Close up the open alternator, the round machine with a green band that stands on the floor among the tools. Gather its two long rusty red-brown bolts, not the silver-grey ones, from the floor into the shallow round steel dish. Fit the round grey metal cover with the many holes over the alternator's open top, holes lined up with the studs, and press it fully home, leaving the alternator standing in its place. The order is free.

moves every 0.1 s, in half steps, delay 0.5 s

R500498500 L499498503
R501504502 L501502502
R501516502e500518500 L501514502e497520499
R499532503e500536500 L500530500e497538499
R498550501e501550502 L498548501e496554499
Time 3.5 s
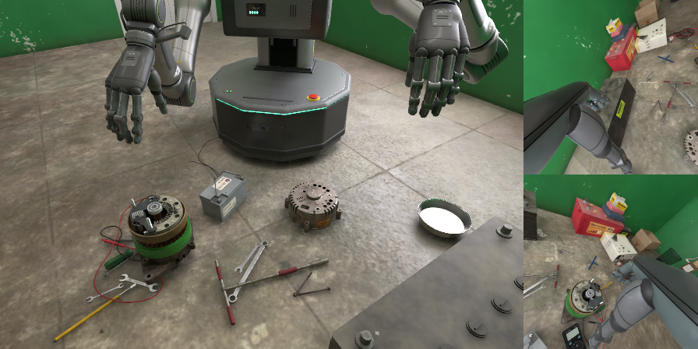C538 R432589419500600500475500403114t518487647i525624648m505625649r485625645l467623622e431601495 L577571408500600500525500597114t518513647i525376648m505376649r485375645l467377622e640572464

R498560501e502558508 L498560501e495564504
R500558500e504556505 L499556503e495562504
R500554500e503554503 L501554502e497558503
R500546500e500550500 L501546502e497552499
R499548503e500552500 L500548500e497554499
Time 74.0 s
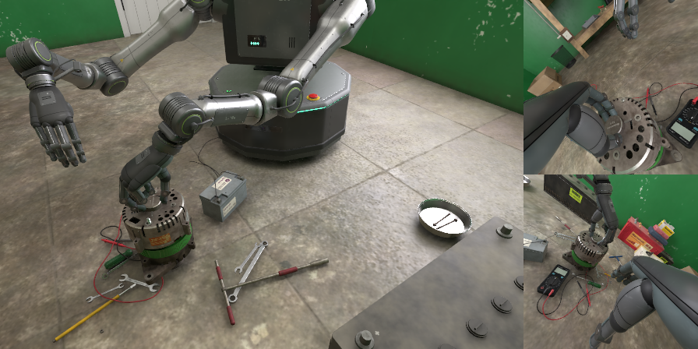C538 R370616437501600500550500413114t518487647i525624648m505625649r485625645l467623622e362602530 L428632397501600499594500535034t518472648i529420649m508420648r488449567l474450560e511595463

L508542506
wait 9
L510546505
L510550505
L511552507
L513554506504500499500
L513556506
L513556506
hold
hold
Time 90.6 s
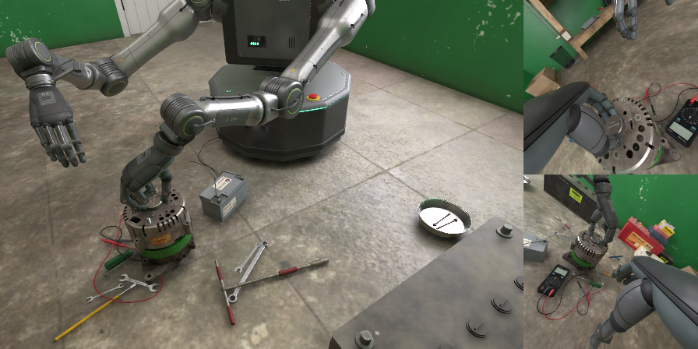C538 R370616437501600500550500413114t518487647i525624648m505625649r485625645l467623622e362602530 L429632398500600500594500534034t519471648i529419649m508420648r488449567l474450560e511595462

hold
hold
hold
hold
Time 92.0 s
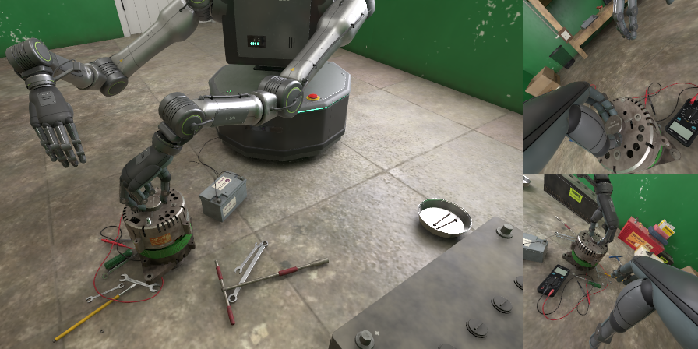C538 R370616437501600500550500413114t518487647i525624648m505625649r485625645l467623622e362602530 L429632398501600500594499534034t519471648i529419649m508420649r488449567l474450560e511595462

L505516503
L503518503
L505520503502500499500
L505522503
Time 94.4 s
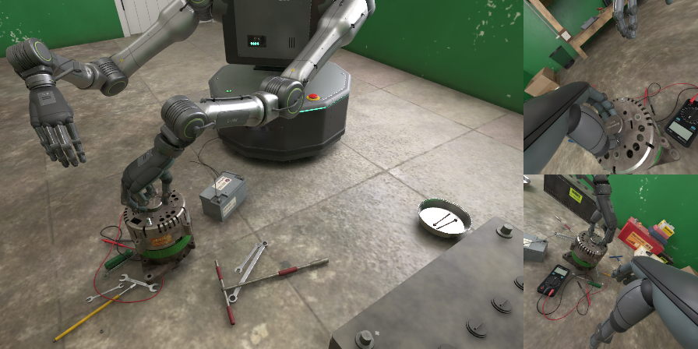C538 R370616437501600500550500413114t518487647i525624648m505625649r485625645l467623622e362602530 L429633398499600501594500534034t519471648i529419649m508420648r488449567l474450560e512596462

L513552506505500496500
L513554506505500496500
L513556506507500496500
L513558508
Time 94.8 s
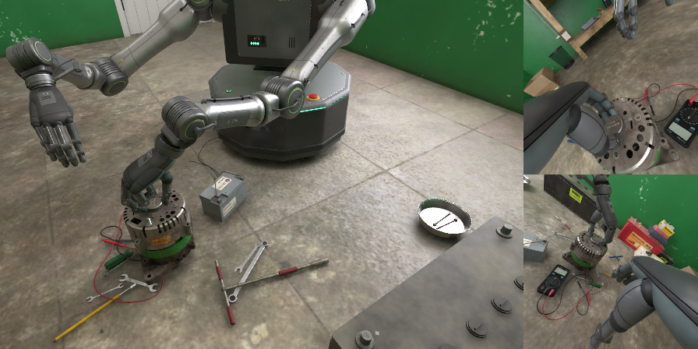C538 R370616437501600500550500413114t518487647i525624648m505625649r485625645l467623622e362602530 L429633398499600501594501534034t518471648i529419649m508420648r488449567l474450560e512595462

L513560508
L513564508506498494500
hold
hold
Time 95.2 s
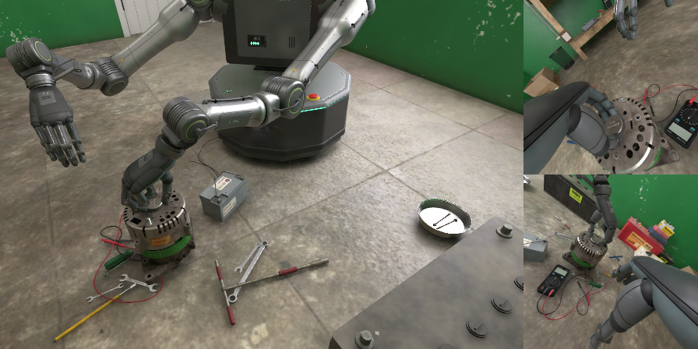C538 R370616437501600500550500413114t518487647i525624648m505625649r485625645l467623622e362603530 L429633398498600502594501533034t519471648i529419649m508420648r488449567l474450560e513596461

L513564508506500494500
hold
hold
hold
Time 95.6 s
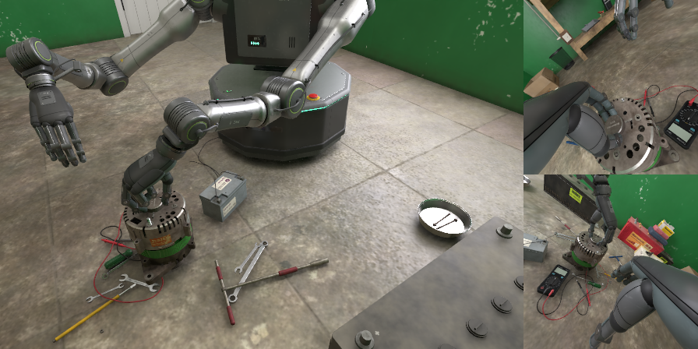C538 R370616437501600500550499413114t518487647i525624648m505625649r485625645l467623622e362603530 L429633398497600502594502534034t519471648i529419649m508420648r488449567l474450560e513596461

hold
hold
hold
hold
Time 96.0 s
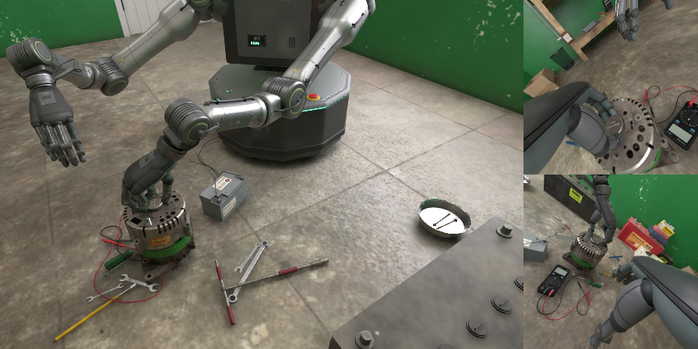C538 R370616437501600500550500413114t518487647i525624648m505625649r485625645l467623622e363603530 L429633398496600503594503533034t519471648i529419649m508421648r488449567l474450560e513596461

L513568508508500491500
hold
L513572508
L516574510
L516574510507498489500
L516576510
L516580510
hold
L516582510
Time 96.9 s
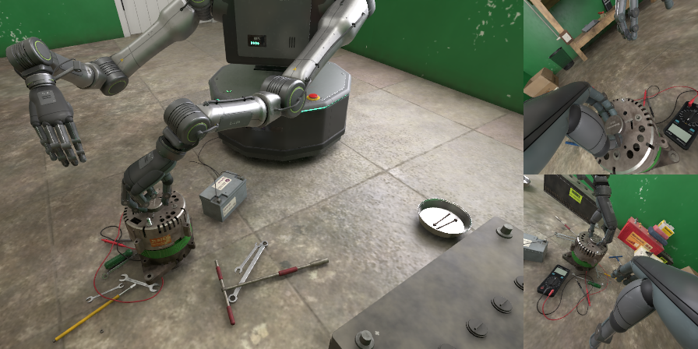C538 R370616437501600500550499413114t518487647i525624648m505625649r485625645l467623622e362603530 L429633397497600503594502533034t519472648i529420649m508421648r488449567l474450560e513595461

hold
hold
hold
L518582509
hold
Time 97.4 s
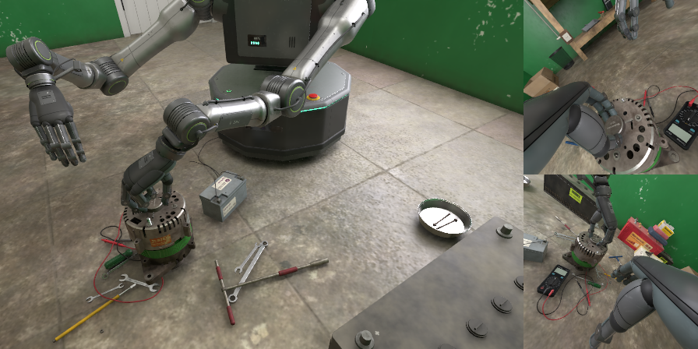C538 R370616437501600500550499413114t518487647i525624648m505625649r485625645l467623622e363603530 L429633397497600503594502533034t519472648i529420648m508421647r488449567l474450560e513595461

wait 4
L516578510
L513574508
L513568508505498490500
L513564508
L511560509503500491500
L511554507503500491500
L511550507
L508546506501498491500
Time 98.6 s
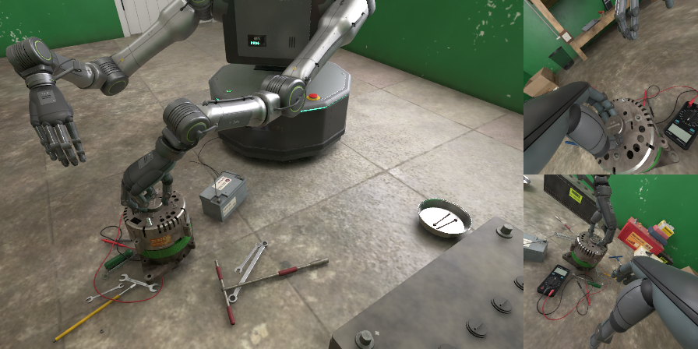C538 R370616437501600500550499413114t518487647i525624648m505625649r485625645l467623622e363603530 L429633397497600503594502534034t519472648i529420648m508421647r488449567l474450560e512594461

L508540506
L506536504
L506532504502500493500
L503526503500500494500
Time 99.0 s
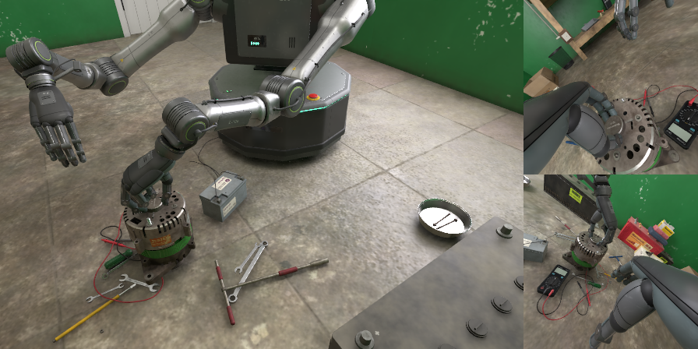C538 R370616437501600500550500413114t518487647i525624648m505625649r485625645l467623622e362603530 L429633397498600503594501533034t519472648i529420648m508421648r488449567l474450560e512594461

L503522503
L503518503
L501512502499498496500
L501508502
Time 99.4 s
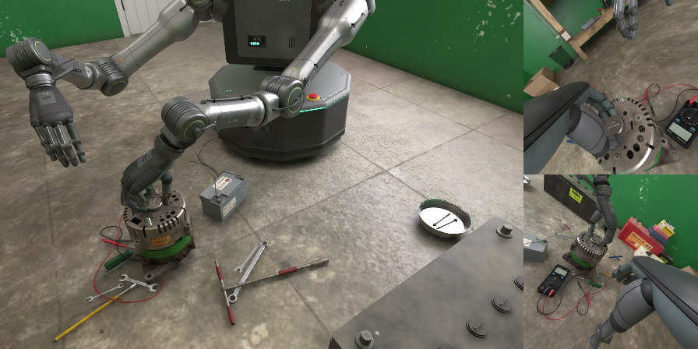C538 R370616437501600500550500413114t518487647i525624648m505625649r485625645l467623622e362602530 L429633397499600502594500534034t518472648i529420648m508421648r488449567l474450560e512595461

L501504502
L500500500497500499500
hold
L500500500
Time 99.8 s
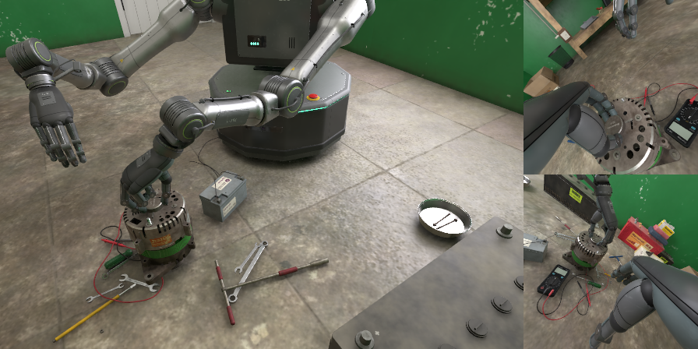C538 R370616437501600500550500413114t518487647i525624648m505625649r485625645l467623622e362602530 L429633397501600501594499534034t519472648i529420649m508421648r488449567l474450560e511594462

hold
hold
hold
hold
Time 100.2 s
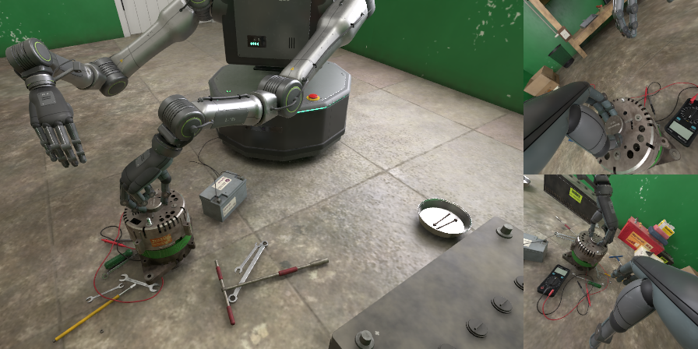C538 R370616437501600500550500413114t518487647i525624648m505625649r485625645l467623622e362602530 L429633397502600500594499534034t519472648i529420649m508421648r488449567l474450560e511594462

hold
L501502502
L501504502503500501500
L503506501
L503508501
L503510501503502501500
L505512503
L505514503504502501500
L505516503504500501500
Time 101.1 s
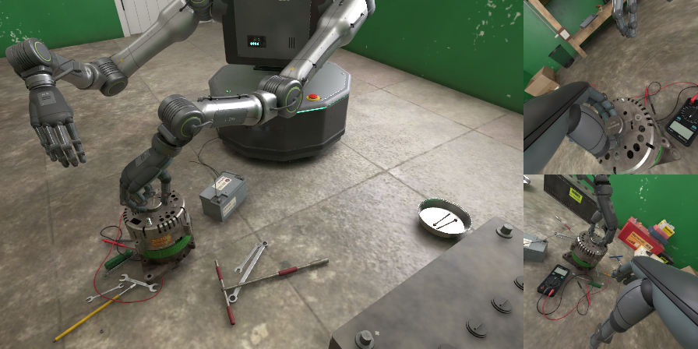C538 R370616437501600500550500413114t518487647i525624648m505625649r485625645l467623622e362602530 L429633397501600500594499534034t519472648i529420649m508421648r488449567l474450560e511594462

L505520503504500501500
L505522503
L507524502504500501500
L508524504504500501500
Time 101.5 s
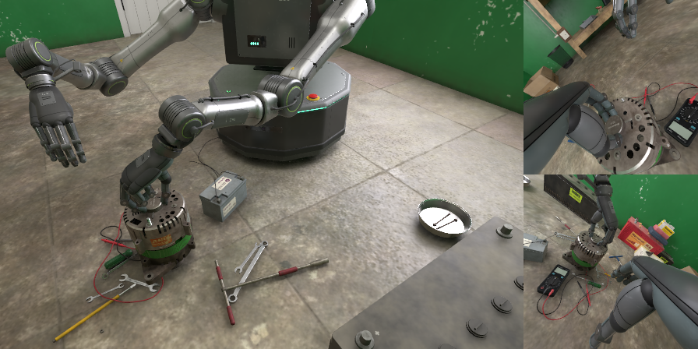C538 R370616437501600500550500413114t518487647i525624648m505625649r485625645l467623622e362602530 L429633397501600501594499533034t519472648i529420649m508421648r488449567l474450560e511594461

hold
L506526504
hold
hold
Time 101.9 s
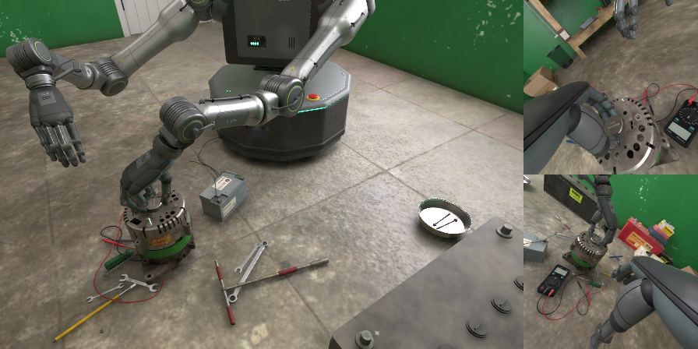C538 R370616437501600500550500413114t518487647i525624648m505625649r485625645l467623622e362602530 L429633397500600503594499533034t519472648i529420649m508421648r488449567l474450560e512593461

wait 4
L506528504
L506530504
L506532504
L508534506
L508536506
L508536506
L508536506
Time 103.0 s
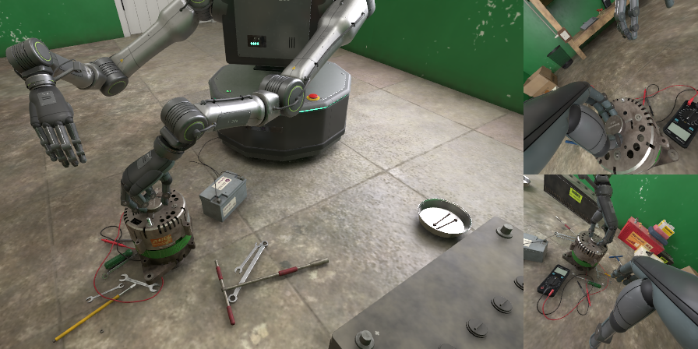C538 R370616437501600500550500413114t518487647i525624648m505625649r485625645l467623622e362602530 L429633397499600503594500533034t519472648i529420649m508421648r488449567l474450560e512593460

hold
hold
hold
hold
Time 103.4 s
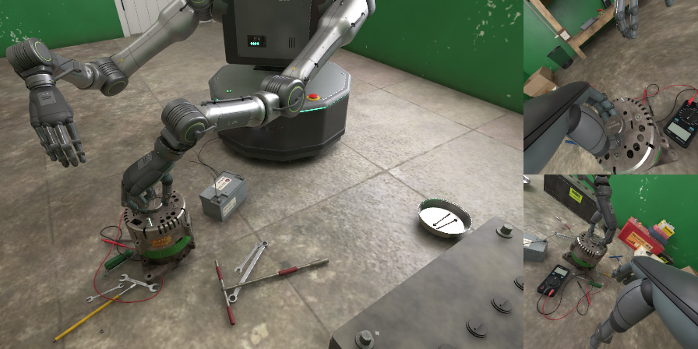C538 R370616437501600500550500413114t518487647i525624648m505625649r485625645l467623622e362602530 L429634397499600503594500533034t519472648i529419649m508421648r488449567l474450560e512594461

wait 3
L508530506
L506526504
L506524504
L506520504501500497500
L506518504
L503514503
L503512503501500497500
L503508503
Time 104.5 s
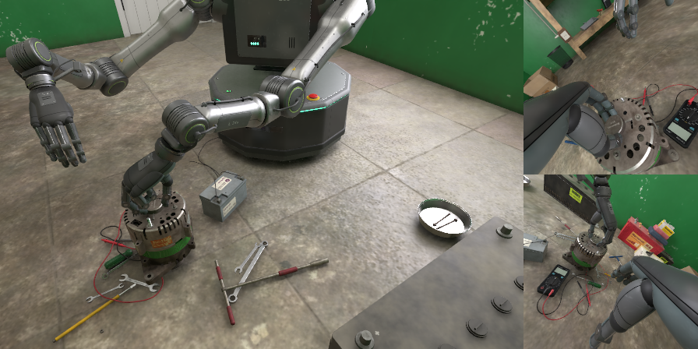C538 R370616437501600500550500413114t518487647i525624648m505625649r485625645l467623622e362602530 L429634397499600503594500533034t519471648i529419649m508421648r488449567l474450560e512594461

L501504502499500498500
L501502502
L501498502499500498500
L500496500499500498500
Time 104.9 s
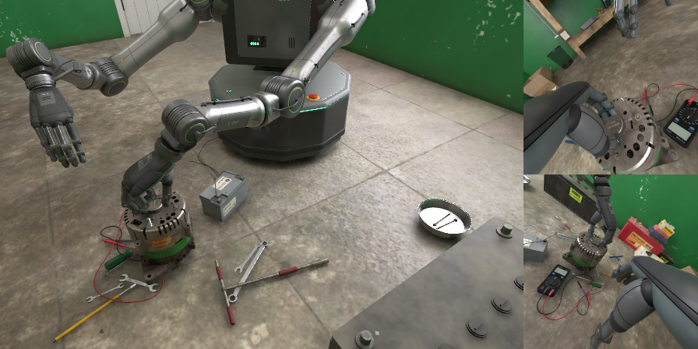C538 R370616437501600500550500413114t518487647i525624648m505625649r485625645l467623622e362602530 L429634397499600503594500533034t519471648i529419649m508421648r488449567l474450560e512594461

L498492501
L497490499
hold
L498490501498500501500
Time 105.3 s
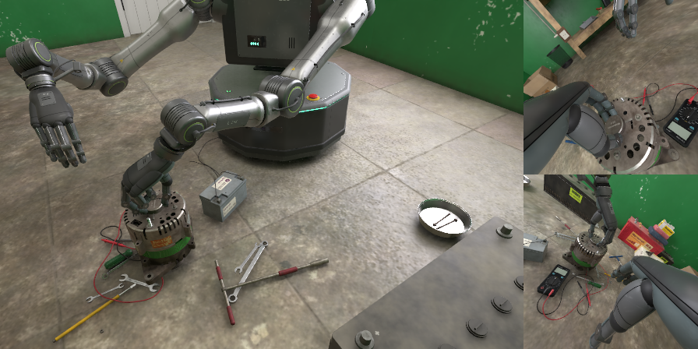C538 R370616437501600500550500413114t518487647i525624648m505625649r485625645l467623622e362602530 L429634397500600503594499533034t519471648i529419649m508421648r488449567l474450560e512594461

hold
hold
hold
hold
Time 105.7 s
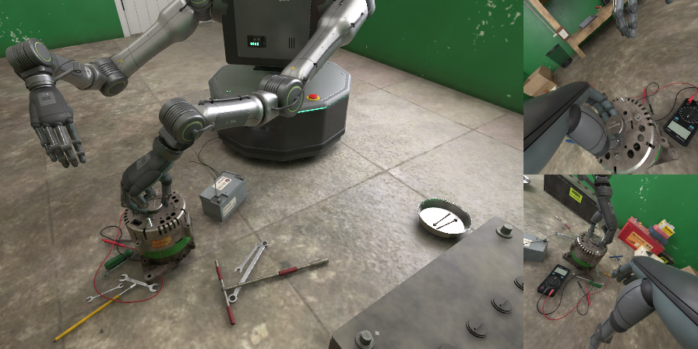C538 R370616437501600500550500413114t518487647i525624648m505625649r485625645l467623622e362602530 L429634397501600503594498533034t519472648i529419649m508421648r488449567l474450560e511593461

hold
L498488501
hold
L498484501
hold
hold
L497484499
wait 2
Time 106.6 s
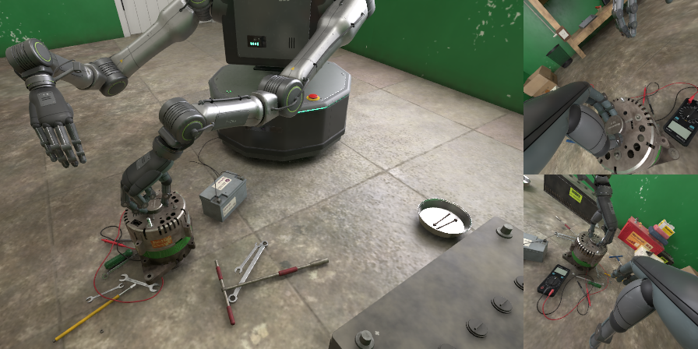C538 R370616437501600500550500413114t518487647i525624648m505625649r485625645l467623622e362602530 L429634397501600502594498533034t519471648i529419649m508421649r488449567l474450560e511594461

hold
hold
hold
L501494502500500500500
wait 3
L501496502t501478494i498510497m499510496
Lt500496500i500502500m500502500
Lt500501500i500499500m500499500
hold
Lt500500499i500499500m500499500
Li500499500m500499500
Lt500503500i500496500m500496500
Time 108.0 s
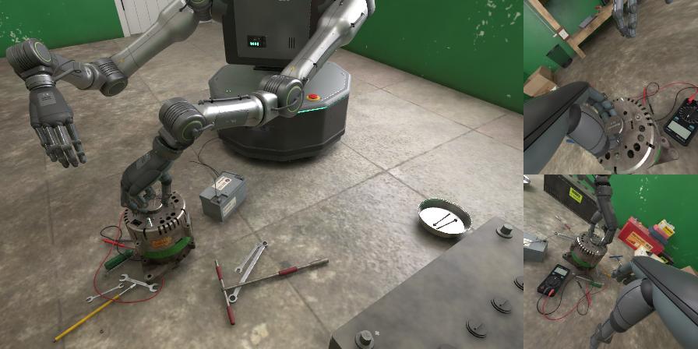C538 R370616437501600500550500413114t518487647i525624648m505625649r485625645l467623622e362602530 L429634397501600502594498533035t519472648i529419649m507421649r488449567l474450560e511594461

Lt500506500i500493500m500491500r500502505l500500503
Lt500507500i499493500m500491500r500501504l501503505
Lt500504500r501503505l501503507
Lt499501500r500501506l501502504
Lr500501506
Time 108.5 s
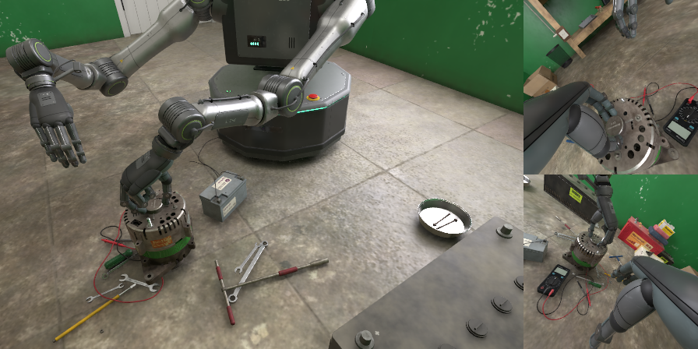C538 R370616437501600500550500413114t518487647i525624648m505625649r485625645l467623622e362602530 L429634397501600502594498533040t519475648i529416650m507418649r488449567l474450560e511593461

Lt500499500r500500505l500500502
hold
Ll500500502
Ll501500502
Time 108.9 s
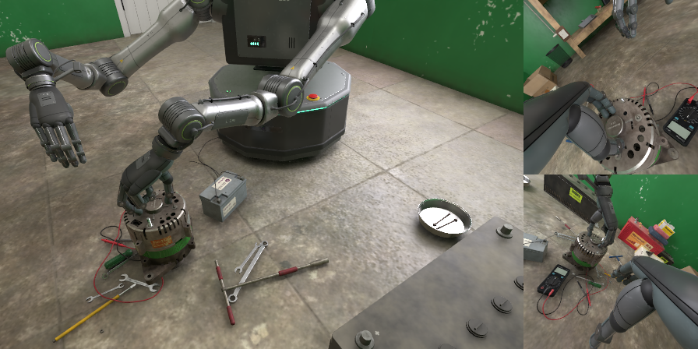C538 R370616437501600500550500413114t518487647i525624648m505625649r485625645l467623622e362602530 L429634397501600502594498533054t518481648i528409650m507409649r488452572l474453567e511593461

hold
Ll501501501
L500492500
L500480500
L499468498
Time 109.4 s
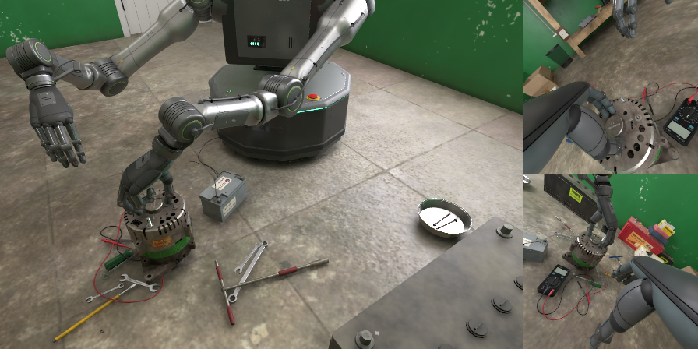C538 R370616437501600500550500413114t518487647i525624648m505625649r485625645l467623622e362602530 L429634397501600502594498533053t518480648i528409650m507409649r488452578l475453571e511593461

L500458500
L500450500t500503500i500497499m500497500
L501442502t500506500i500493499m500494500
L507436502t500509500i500490500m500491500
L517434501t500511500i500489500m500490500
L532432500t500511500i500490500m500489500
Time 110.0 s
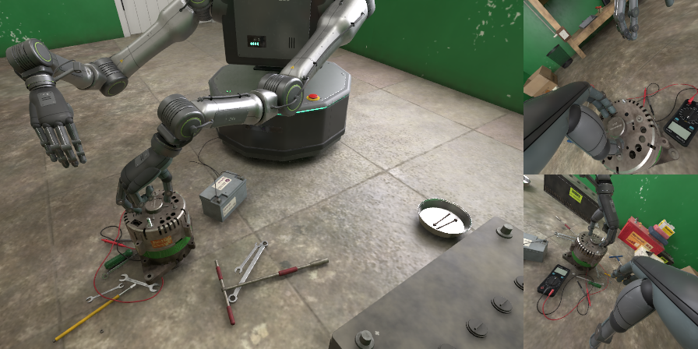C538 R370616437501600500550500413114t518487647i525624648m505625649r485625645l467623622e362602530 L429631397501600502594498533053t518480648i528409650m507409649r488452578l475454571e511591460

L542436501t500511500i500490500m500489500
L551446501500500500500t500511500i500490500m500489500
L551462502t500511500i500490500m500489500
L553476502t500511500i500489500m500489500
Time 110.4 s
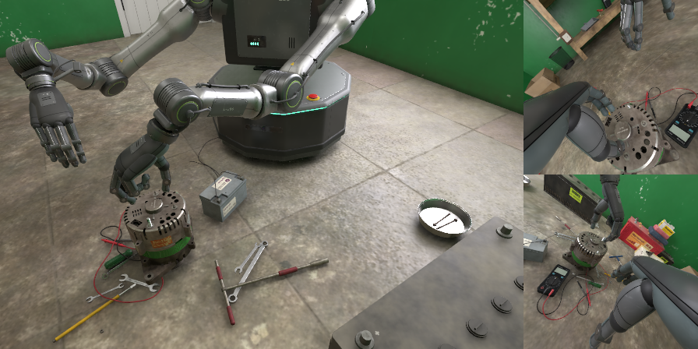C538 R370616437501600500550500413114t518487647i525624648m505625649r485625645l467623622e362602530 L429621397501600502594498533069t518487648i528401649m507401649r488452578l475454571e511589459

L553484502500498500500t500510499i500491499m500490500
L554488504i500495499
L556490505502496499500
L559492506502494499500
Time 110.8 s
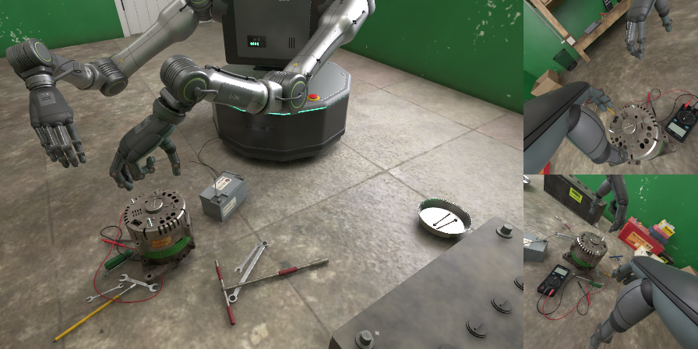C538 R370616437501600500550500413114t518487647i525624648m505625649r485625645l467623622e362602530 L436610397500600501594499533097t518501648i528387649m508387649r488452578l475454571e515590456

L561492506502492499500
L563494505500492500500
L564494505499490498500
L567494506499488498500
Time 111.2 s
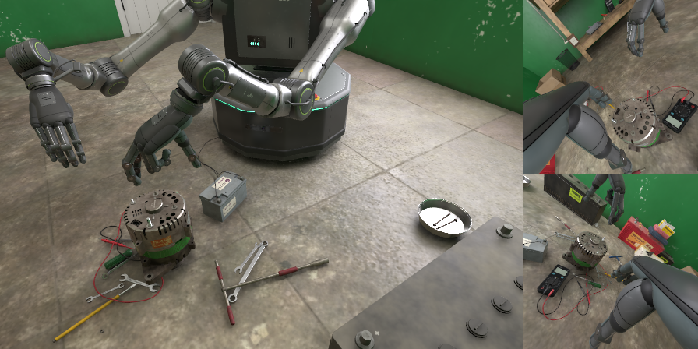C538 R370616437501600500550500413114t518487647i525624648m505625649r485625645l467623622e362602530 L446607397500600501594500534114t518513647i528377648m508376649r488452578l475454571e520596456

L569494507500488500500
L572496508500486500500
L576496509500486500500
L575498510500484500500
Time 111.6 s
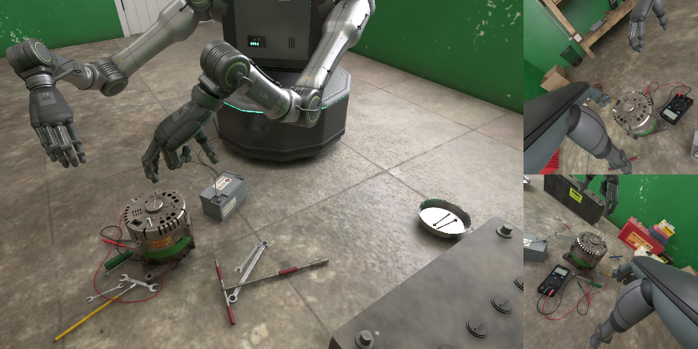C538 R370616437501600500550500413114t518487647i525624648m505625649r485625645l467623622e362602530 L456606398500600501592500539114t518513647i528376648m508375649r488452578l475454571e526602456

L570498509500486500500
L563498507502486499500
L554498506502488499500
L545498504499490498500
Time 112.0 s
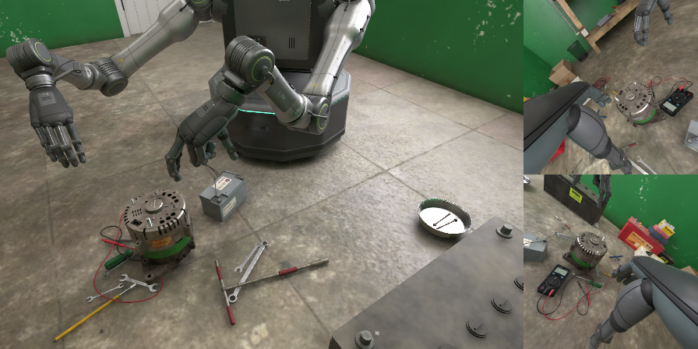C538 R370616437501600500550500413114t518487647i525624648m505625649r485625645l467623622e362602530 L469606399499600500589500546114t518513647i528376648m508375649r488452578l475454571e533608456

L535498504
L524498503500496500500
L513498502
hold
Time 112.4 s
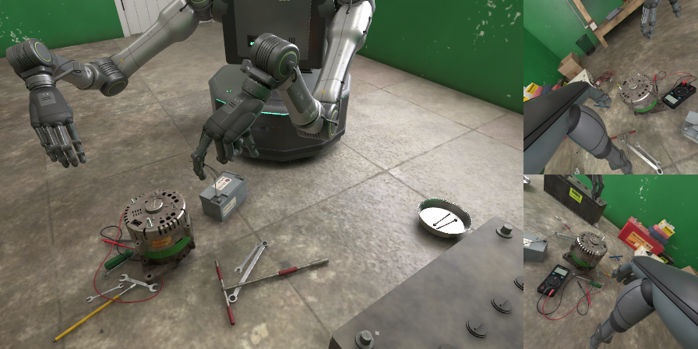C538 R370616437501600500550500413114t518487647i525624648m505625649r485625645l467623622e362602530 L480605400499600500585501553114t518513647i528376648m508375649r488452578l475454571e539612456

hold
hold
hold
hold
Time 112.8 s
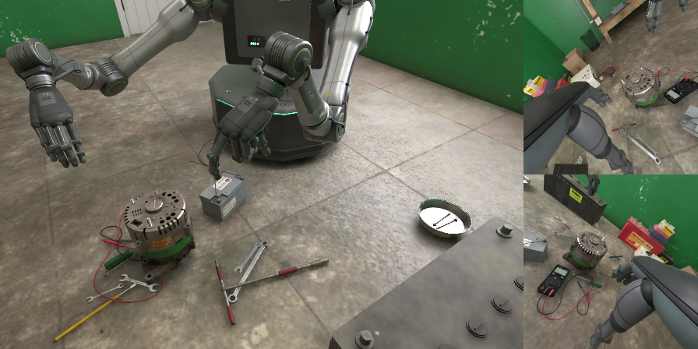C538 R370616437501600500550500413114t518487647i525624648m505625649r485625645l467623622e362602530 L487605401499600500582501557114t518513647i528376648m508375649r488452578l475454571e544614456

hold
hold
hold
hold
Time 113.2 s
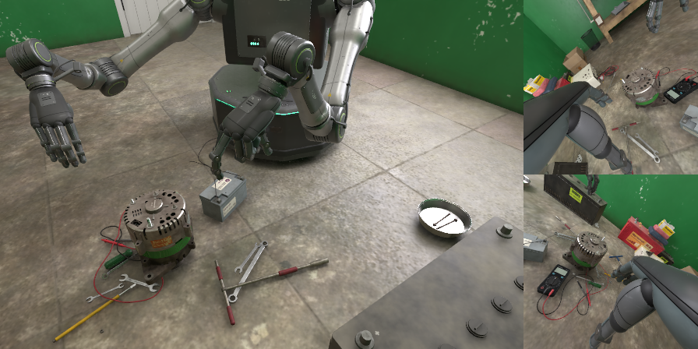C538 R370616437501600500550500413114t518487647i525624648m505625649r485625645l467623622e362602530 L487605401499600500582501558114t518513647i528376648m508375649r488452578l475454571e544614456

hold
hold
hold
hold
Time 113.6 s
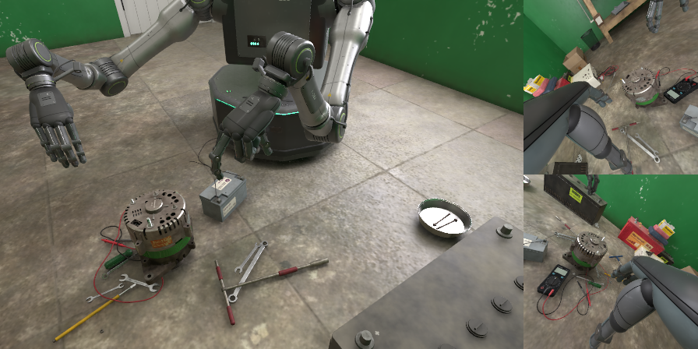C538 R370616437501600500550500413114t518487647i525624648m505625649r485625645l467623622e362602530 L487605401499600500582501558114t518513647i528376648m508375649r488452578l475454571e544614456

done
